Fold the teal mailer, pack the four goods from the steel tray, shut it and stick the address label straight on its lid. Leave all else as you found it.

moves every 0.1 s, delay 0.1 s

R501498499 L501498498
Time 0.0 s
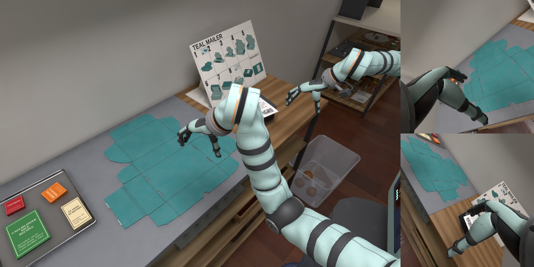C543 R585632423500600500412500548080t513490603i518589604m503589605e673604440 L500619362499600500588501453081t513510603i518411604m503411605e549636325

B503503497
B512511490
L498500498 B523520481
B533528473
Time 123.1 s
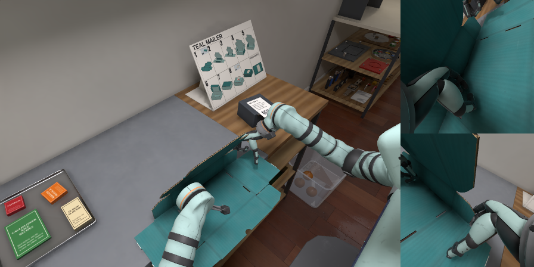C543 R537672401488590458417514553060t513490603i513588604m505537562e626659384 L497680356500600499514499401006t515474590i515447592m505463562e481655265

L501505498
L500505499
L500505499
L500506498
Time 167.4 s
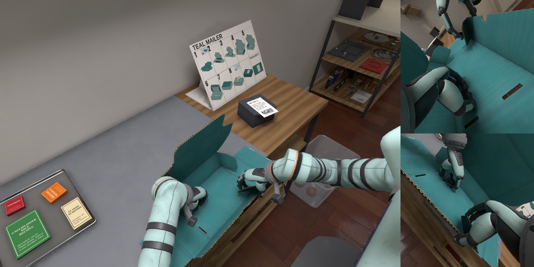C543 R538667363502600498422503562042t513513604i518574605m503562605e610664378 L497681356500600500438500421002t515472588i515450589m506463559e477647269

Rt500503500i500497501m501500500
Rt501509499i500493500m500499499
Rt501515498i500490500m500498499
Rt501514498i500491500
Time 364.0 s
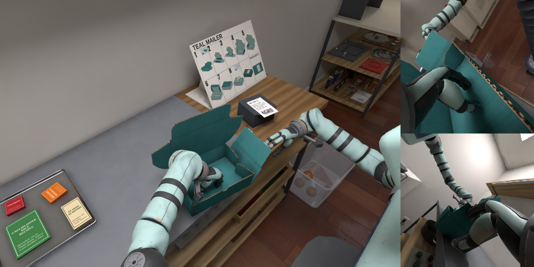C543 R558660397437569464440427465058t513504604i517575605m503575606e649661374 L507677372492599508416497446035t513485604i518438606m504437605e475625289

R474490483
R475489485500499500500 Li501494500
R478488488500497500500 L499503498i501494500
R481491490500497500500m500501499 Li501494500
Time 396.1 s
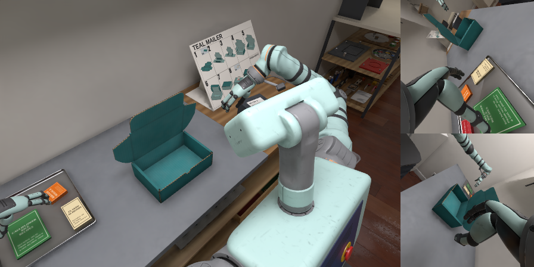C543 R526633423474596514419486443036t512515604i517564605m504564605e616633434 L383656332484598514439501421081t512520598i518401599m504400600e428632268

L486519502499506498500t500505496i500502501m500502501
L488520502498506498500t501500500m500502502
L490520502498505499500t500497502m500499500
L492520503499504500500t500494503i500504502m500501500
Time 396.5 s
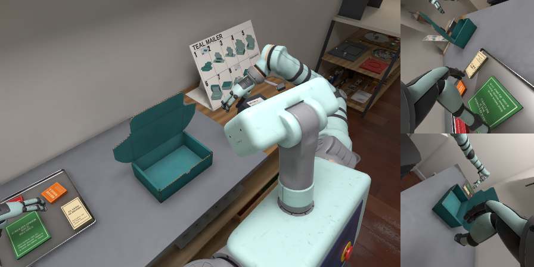C543 R526633423474596514419486443036t512515604i517564605m504564605e616633434 L377665334489599513432502427081t513522597i518402599m504402600e427634281

L494519502499504500500t500500499i500501500m500501500
L496517500499503500500t500499501m500501500
L499509499t500496502i500503501m500502501
L502502499t500500501i500499499m500500501
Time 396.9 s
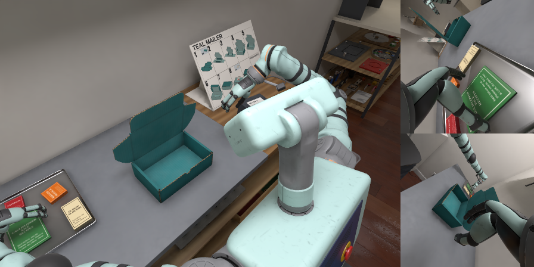C543 R526633423474596514419486443036t512515604i517564605m504564605e616633434 L374674334491599513428503431081t513519598i518404600m504402600e428633291

Lt500499500i500501500m500501500
Lt500501499i500497499m500499500
hold
Lt500501500
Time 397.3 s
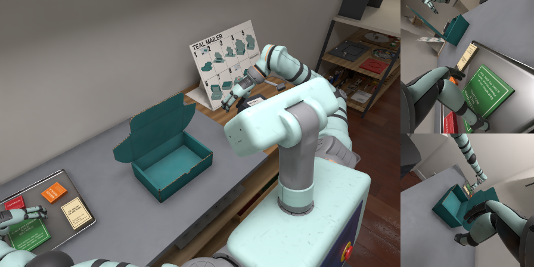C543 R526633423474596514419486443036t512515604i517564605m504564605e616633434 L374674334491599513428502430081t513518599i518403599m504402601e428634291

hold
L503499498
hold
hold
hold
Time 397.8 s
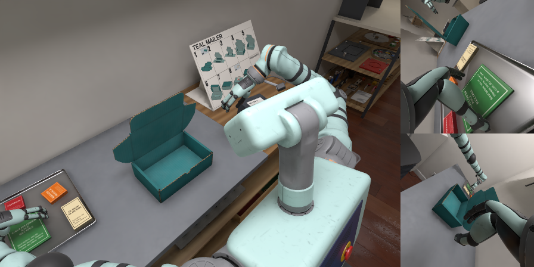C543 R526633423474596514419486443036t512515604i517564605m504564605e616633434 L374674334490599513428502430081t513518599i518403599m504402601e428634290

L502500500
L502502500
L503503500
L503503499
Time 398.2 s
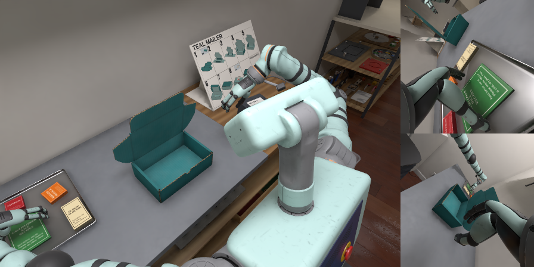C543 R526633423474596514419486443036t512515604i517564605m504564605e616633434 L374675335491599513428502431081t513518599i518403599m504402601e428634291

L502503498
L503504499
L503504499
L502504499
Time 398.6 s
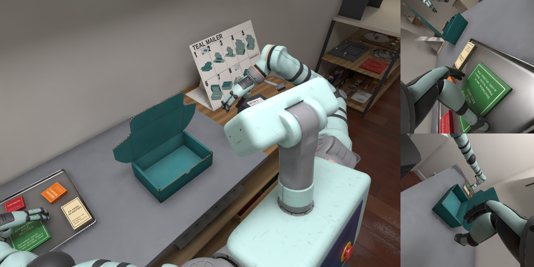C543 R526633423474596514419486443036t512515604i517564605m504564605e616633434 L374678335491599513428502430081t513518599i518403599m504402601e428635291

L502503499e500503503
L503503500
L502498499
L502498499m500501500
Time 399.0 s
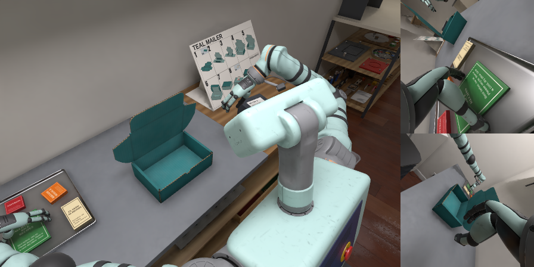C543 R526633423474596514419486443036t512515604i517564605m504564605e616633434 L374679335490599513428502430081t512519599i517402599m503402600e428636291

hold
hold
hold
Lt500499500
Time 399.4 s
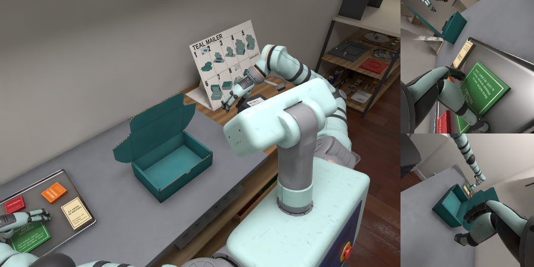C543 R526633423474596514419486443036t512515604i517564605m504564605e616633434 L374679335490599513428502430081t512519599i517402599m503403600e428636290

Lt500498500i500502501
L503498500t500493504i500507505m500505504
Lt500489506i500512506m500511505
L503497500i500512505m500511504
L503498500i500506503m500511502
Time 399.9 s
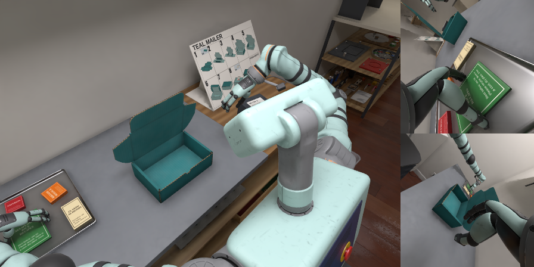C543 R526633423474596514419486443036t512515604i517564605m504564605e616633434 L374678335491599513428502430081t512512603i517410604m503409604e428636290

Lt501499500i501500500m500504501
Lt501498501i500499500
Lt500491502i500504501m500504501
Lt500485503i500509502m500506501
Lt500482504i500511503m501508501
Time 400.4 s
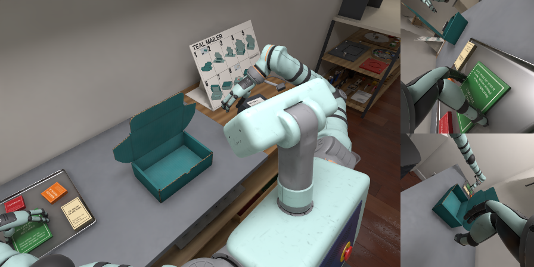C543 R526633423474596514419486443036t512515604i517564605m504564605e616633434 L374678335491599513428502430081t512511603i518411604m503411605e428636290

Lt500482504i500512503m501511501
Lt500480504i499513504
hold
hold
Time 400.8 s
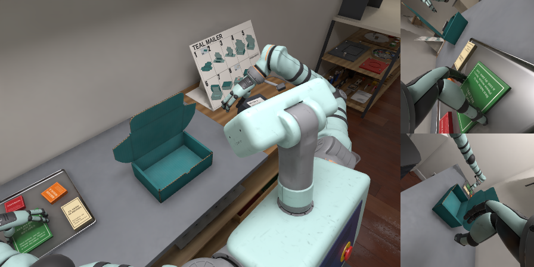C543 R526633423474596514419486443036t512515604i517564605m504564605e616633434 L374677335490599513428502430081t512510603i518412605m504412605e428636290

hold
L502497499
L502493498
L504486498
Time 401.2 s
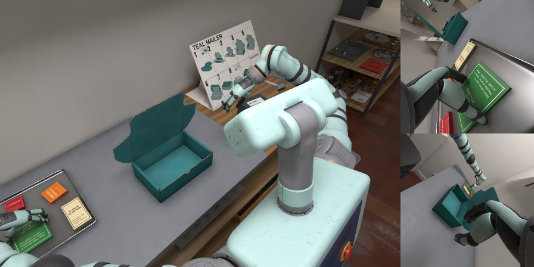C543 R526633423474596514419486443036t512515604i517564605m504564605e616633434 L374676335491599513428502430081t512511603i517413605m504413605e427636289

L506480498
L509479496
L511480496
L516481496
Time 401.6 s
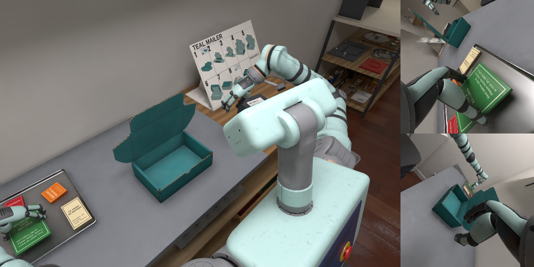C543 R526633423474596514419486443036t512515604i517564605m504564605e616633434 L377668334490599513428502430081t512511603i517413605m504413605e427635282

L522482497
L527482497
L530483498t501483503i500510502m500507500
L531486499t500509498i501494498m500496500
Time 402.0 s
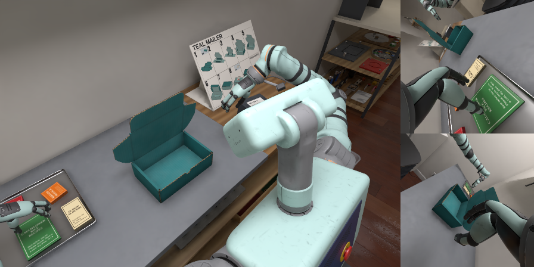C543 R526633423474596514419486443036t512515604i517564605m504564605e616633434 L388661333489599512428501430056t512492607i517424608m504422606e428635269

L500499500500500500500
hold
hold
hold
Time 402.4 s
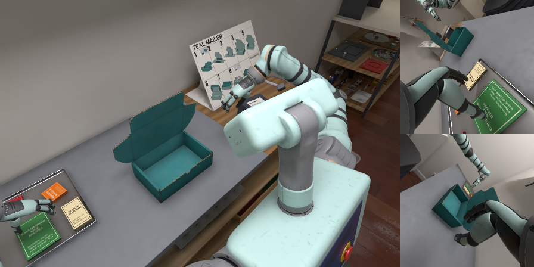C543 R526633423474596514419486443036t512515604i517564605m504564605e616633434 L387661334490599512428501430074t512504605i518417605m504417606e428635270

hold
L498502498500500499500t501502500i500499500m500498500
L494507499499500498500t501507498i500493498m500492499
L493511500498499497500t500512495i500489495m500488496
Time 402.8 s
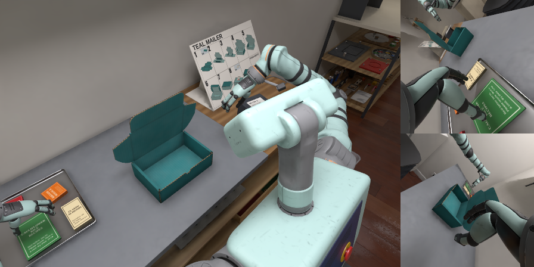C543 R526633423474596514419486443036t512515604i517564605m504564605e616633434 L386663333491599512428502430080t513507604i518414605m504414606e428636272

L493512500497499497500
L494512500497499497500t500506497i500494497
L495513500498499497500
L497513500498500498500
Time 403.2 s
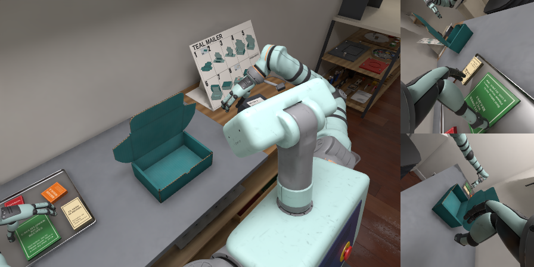C543 R526633423474596514419486443036t512515604i517564605m504564605e616633434 L383669334497600508430504429081t513516600i518405601m504405602e427637278

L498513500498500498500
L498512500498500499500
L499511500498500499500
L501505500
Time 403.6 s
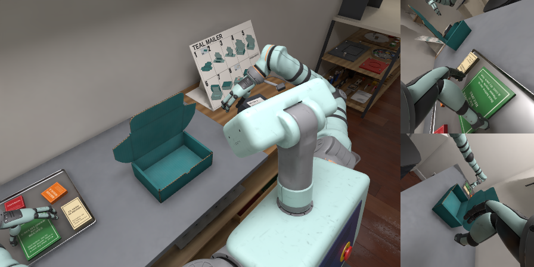C543 R526633423474596514419486443036t512515604i517564605m504564605e616633434 L382675334500600505429503429081t513516600i518405601m504405602e427638283

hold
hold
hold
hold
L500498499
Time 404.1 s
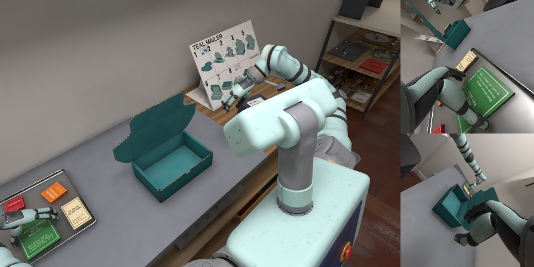C543 R526633423474596514419486443036t512515604i517564605m504564605e616633434 L382676334500600505430503429081t513516600i518405601m504405602e427638283

hold
hold
hold
L501501499
L501505499
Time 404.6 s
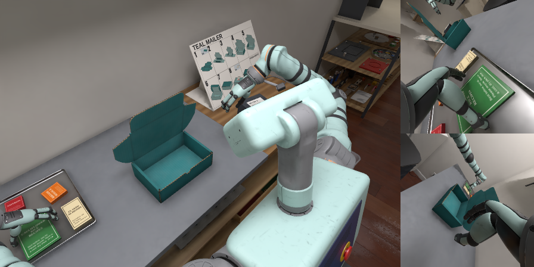C543 R526633423474596514419486443036t512515604i517564605m504564605e616633434 L381676334500600505430503429081t513516600i518405601m504405602e427638284

L502507500
L502507500
L501506500
hold
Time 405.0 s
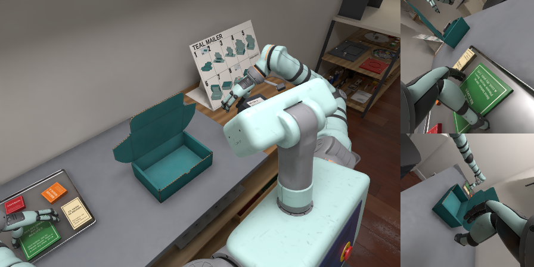C543 R526633423474596514419486443036t512515604i517564605m504564605e616633434 L381678334499600505430503429081t513517600i518405601m504405601e427639285

L501503499
Lm500499501
L500502499
hold
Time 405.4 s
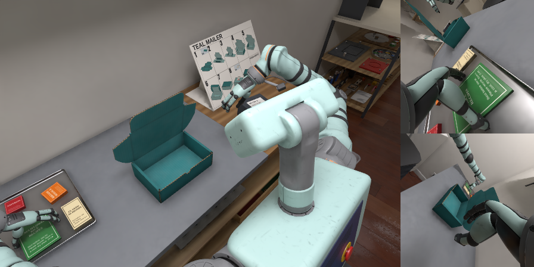C543 R526633423474596514419486443036t512515604i517564605m504564605e616633434 L381678334499600505430503429081t513517600i518405601m504404601e427639285

hold
Lm499500501
Lt499499500
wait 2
Lt500495503i500505503m500506503
Lt500490505i500511505m500512503
